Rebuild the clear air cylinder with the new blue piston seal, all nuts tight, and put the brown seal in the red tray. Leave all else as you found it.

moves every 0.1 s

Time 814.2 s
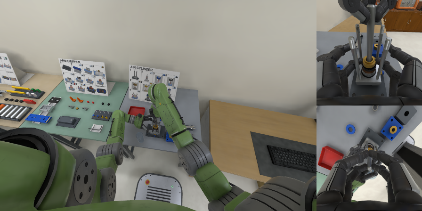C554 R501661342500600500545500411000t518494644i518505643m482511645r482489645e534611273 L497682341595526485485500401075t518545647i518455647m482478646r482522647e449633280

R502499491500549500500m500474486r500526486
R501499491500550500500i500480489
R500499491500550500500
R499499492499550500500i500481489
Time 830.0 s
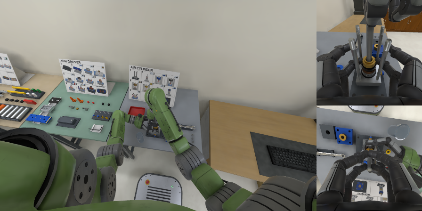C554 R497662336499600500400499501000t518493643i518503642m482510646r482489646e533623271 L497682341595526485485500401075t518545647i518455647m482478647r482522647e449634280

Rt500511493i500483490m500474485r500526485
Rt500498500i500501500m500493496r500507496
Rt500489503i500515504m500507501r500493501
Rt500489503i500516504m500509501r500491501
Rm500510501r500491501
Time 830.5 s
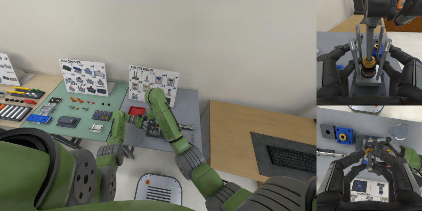C554 R497662336499600500400499501016t518483646i518515646m482517647r482483646e533623271 L497682341595526485485500401075t518545647i518455647m482478647r482522647e449634280

Rm500506501r500495501
Rm500502500r500499500
R501499499500497500500m500499500
R504499499500480500500i500501500
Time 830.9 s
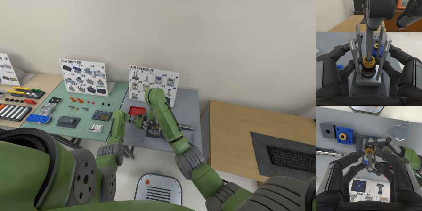C554 R497662336500600500400500497022t518481647i518519646m482520647r482480647e533623271 L497682341595526485485500401075t518545647i518455647m482478647r482522647e449634280

R507499500500462500500
R508499501500452500500
R508499502501450500500
R507500503501450500500
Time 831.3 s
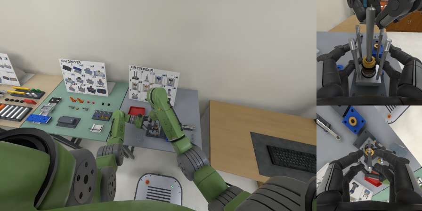C554 R500662337500600500424500435022t518481647i518519646m482519647r482480647e534620270 L497682341595526485485500401075t518545647i518455647m482478647r482522647e449634280

R506500505500450500500
R505499505500450500500
R503499506500450500500
R502499506501451500500
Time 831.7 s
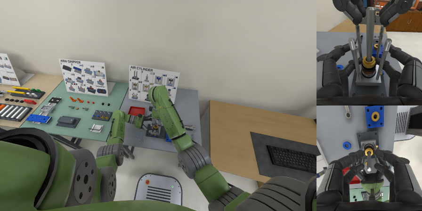C554 R502662339500600499476499403022t518481647i518519646m482519647r482480647e535617271 L497682341595526485485500401075t518545647i518455647m482478647r482522647e449634280

R501499506501451500500
R500499506501450500500
R498499506500450500500
R497499505500450500500
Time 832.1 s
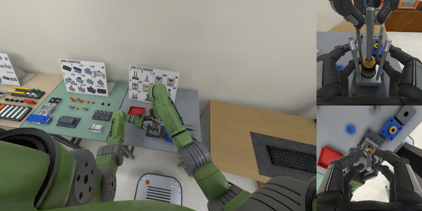C554 R501662343501600499553499415022t518481647i518519646m482519647r482480647e534613274 L497682341595526485485500401075t518545647i518455647m482478647r482522647e449634280

R496499504500450501500
R495499503501450501500
R495499502501454500500
R497499501500470500500e498490502 Le500501501
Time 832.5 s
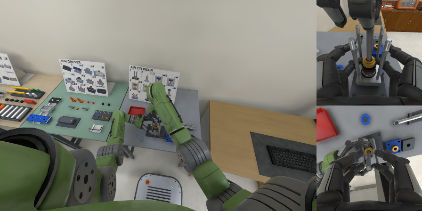C554 R499662344501600500595499467022t518481647i518519646m482519647r482480647e533609275 L497682341595526485485500401075t518545647i518455647m482478647r482522647e449634280

hold
R501499499
hold
hold
L501498499
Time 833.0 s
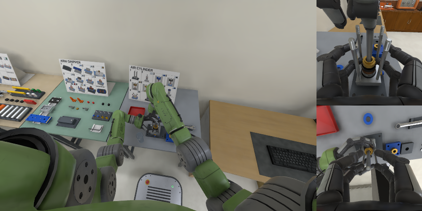C554 R499662344500600500596500471022t518481647i518519646m482519647r482480647e532608275 L497682341595526485485500401075t518545647i518455647m482478647r482522647e449635280

L501496499
L501496499
L501496499
hold
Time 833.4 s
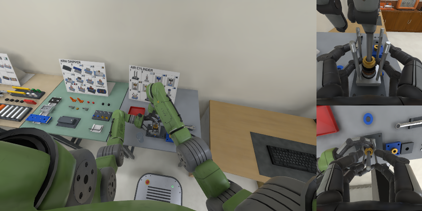C554 R499662344500600500596500471022t518481647i518519646m482519647r482480647e532608275 L497681341595526485485500401075t518545647i518455647m482478647r482522647e449635279

hold
hold
R501495499e500503501 Le500507498
R501491499e500501501
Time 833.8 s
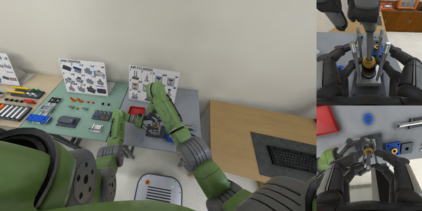C554 R499661344500600500596500471022t518481647i518519646m482519647r482480647e532607275 L497680341595526485485500401075t518545647i518455647m482478647r482522647e449635279

R502485499501501500500e500496501
R504481498500503501500
R508484496499508502500
R513490496499512502500
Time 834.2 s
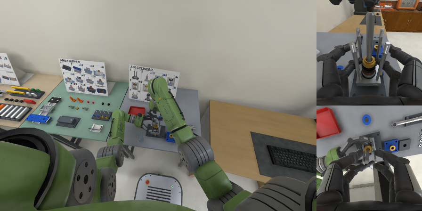C554 R500655344499600500594501466022t518481647i518519646m482519647r482480647e534605275 L497680341595526485485500401075t518545647i518455647m482478647r482522647e449635279

R516495495499516502500
R517497494499518503500
R517499494499518503500
R516499495499517503500
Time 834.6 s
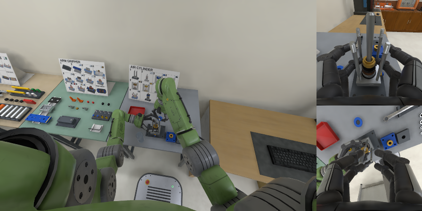C554 R507653342494600500581505442022t518481647i518519646m482519647r482480647e537607272 L497680341595526485485500401075t518545647i518455647m482478647r482522647e449635279

R511499496499511501500
R505499498 L500499499
R501499499500500500500
hold
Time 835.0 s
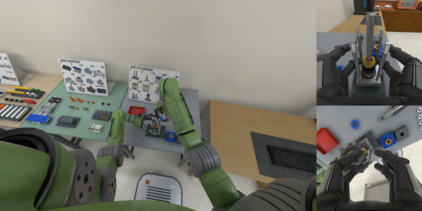C554 R509653342493600500577505437022t518481647i518519646m482519647r482480647e539608271 L497680341595526485485500401075t518545647i518455647m482478647r482522647e449635279

hold
R507499497500507501500t500497500i500503500m500503500r500498500 Le501507498
R514499495499515502500t500491500i500508500m500508500r500492500
R518498494499518503500t500486500i500514500m500514500r500487500
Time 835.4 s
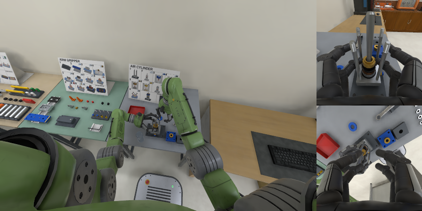C554 R512651341491600500568506427033t518475647i518524646m482524647r482476647e540608270 L497678341595526485485500401075t518545647i518455647m482478647r482522647e449635278

R518497494499518503500t500484500i500517500m500517500r500483500
R518499494499518503500t500483500i500518500m500518500r500482500 L501498498
R517500494499518504500t500482500i500519500m500519500r500481500 L500496498
R518502494498518505500t500482500i500519500m500519500r500481500 L500494499
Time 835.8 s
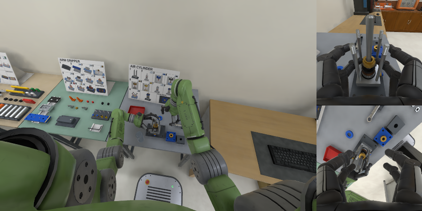C554 R519651339486599502546508412076t518453647i518545647m482545647r482455647e544611266 L497677341595526485485499401075t518545647i518455647m482478647r482522647e449635278

R519505494497517506500t500482500i500519500m500519500r500481500 L500492499
R520508494496516507500t500483500i500519500m500519500r500481500 L500489499
R520509494496516507500t500486499m500514499r500486499 L500486499
R520510494496517507500 L501483499
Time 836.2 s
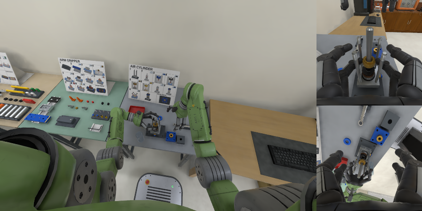C554 R527654337476597501523507403117t518433647i518566647m482566647r482434647e548615263 L497673341595526486485500401075t518545647i518455647m482478647r482522647e449634277

R519509494497516508500 L501481499
R520510494497516508500t501500500i500501500r500499500 L501480499
R520510494497516508500t500501500 L500480499
R519510494496516508500 L500480499
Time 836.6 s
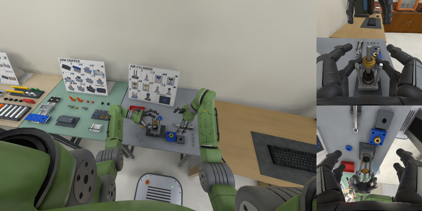C554 R534658335465594504499504400120t518432646i518568647m482568647r482432647e552620259 L497665341595527486485500401075t518545647i518455647m482478647r482522647e450633275

R517508495497514507500 L500480499
R513506496498510505500 L500480499
R508504497498507503500 L500480499
R504501498 L500480499
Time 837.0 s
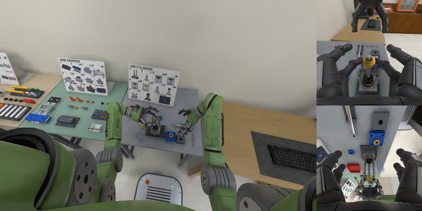C554 R539661334460591506486500401119t518432646i518568647m482568647r482432647e554623256 L497658341595526486485500401075t518545647i518455647m482478647r482522647e450631274

R501500499500501500500 L500480499
L500480499
R500500498 L500480499
L499484499
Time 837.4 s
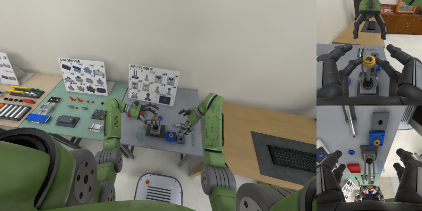C554 R539661333460591506485500401119t518432646i518568647m482568647r482432647e554623256 L497649341595526485485500401075t518545647i518455647m482478647r482522647e450630273

L497490500
L496495500
L493498501500499500500
L488500502500497500500
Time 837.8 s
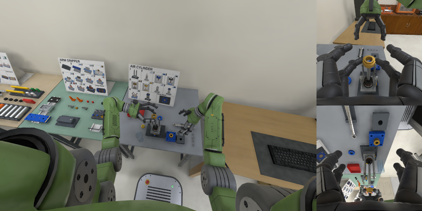C554 R539661333460591506485500401119t518432646i518568647m482568647r482432647e554623256 L494647341595526486486500401075t518545647i518455647m482478647r482522647e449629274

R500499499 L483501503500495500500
L479503504500494500500
L477505505500494500500
L477509505500494500500
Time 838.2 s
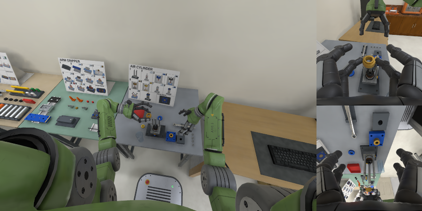C554 R539661334460591506485500401119t518432646i518568647m482568647r482432647e554623256 L485649344596526494494499400075t518545647i518455647m482478647r482522647e447629273

L478513504500494500500
L480516503500494500500
L481517502500494500500
L481518502500494500500
